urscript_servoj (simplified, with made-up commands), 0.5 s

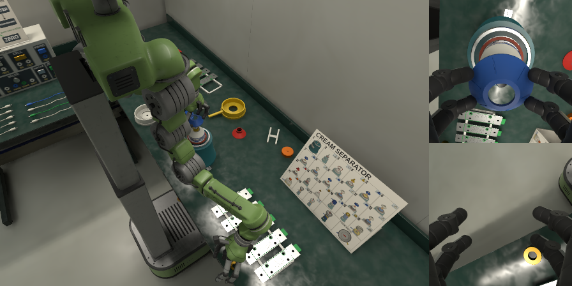R joints 76 -10 19 90 99 131 -9, 23 -538 894, -55 -3 -83, 43 84 -32, 74, tips 19 -45 146, 18 45 146, -18 45 146, -18 -45 147. L joints -49 -59 87 87 114 154 -6, 252 3 1043, 0 0 -100, 98 19 0, 56, tips 19 36 137, 18 -36 137, -18 -35 136, -18 36 137. Torso joints 829. Base. Camera -136 -773 1919, 34 54 -77, 83 -55 -2
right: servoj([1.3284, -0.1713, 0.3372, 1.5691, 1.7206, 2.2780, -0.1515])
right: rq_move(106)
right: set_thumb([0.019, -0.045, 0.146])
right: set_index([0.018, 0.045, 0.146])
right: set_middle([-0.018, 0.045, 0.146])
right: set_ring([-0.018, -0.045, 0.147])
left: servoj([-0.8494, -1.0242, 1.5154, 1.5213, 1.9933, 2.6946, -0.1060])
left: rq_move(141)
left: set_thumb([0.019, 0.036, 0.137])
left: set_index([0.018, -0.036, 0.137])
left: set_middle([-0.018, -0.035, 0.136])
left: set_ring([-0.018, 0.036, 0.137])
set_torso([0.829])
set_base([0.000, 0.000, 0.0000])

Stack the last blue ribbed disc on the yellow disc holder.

right: servoj([1.4678, -0.1638, 0.3221, 1.6142, 2.0801, 2.2803, -0.1900])
right: rq_move(104)
right: set_index([0.018, 0.046, 0.146])
right: set_middle([-0.018, 0.046, 0.146])
left: servoj([-0.8508, -0.9366, 1.3571, 1.5604, 2.0613, 2.6156, -0.0368])
left: rq_move(171)
left: set_thumb([0.019, 0.031, 0.136])
left: set_index([0.019, -0.027, 0.135])
left: set_middle([-0.017, -0.028, 0.135])
left: set_ring([-0.017, 0.028, 0.135])
set_base([0.000, 0.000, 0.0001])
